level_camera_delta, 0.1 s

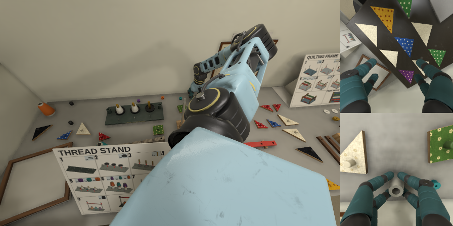R 162 612 600, -1 100 5, -100 0 -7, 6, tips 19 -12 130, 19 10 130, -19 13 130, -19 -11 130. L -483 319 -189, 0 100 0, -55 0 -83, 80, tips 18 48 131, 19 -48 131, -19 -49 131, -19 48 131. Base. Head -64 52. Camera 632, 0 79 61, 100 0 0

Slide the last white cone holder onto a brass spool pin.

R500498500500500500494t499509497i500486494m500485494r500512495 L500500500500500500501t500500500i500500500m500500500r500500500 B500500500
